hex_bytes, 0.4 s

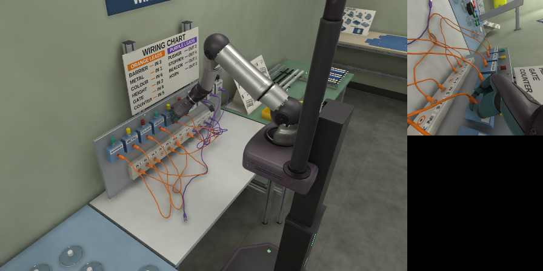R -148 815 1282, -46 82 34, -60 0 -80, 2, tips 13 34 124, 16 57 125, 7 45 63, -10 43 56, -22 42 51. Base. Camera 1055, 0 58 82, 100 0 0

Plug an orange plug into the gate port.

800800800800800800ECE7D36238BF7B39B18C6800800800800800800800800800800800800
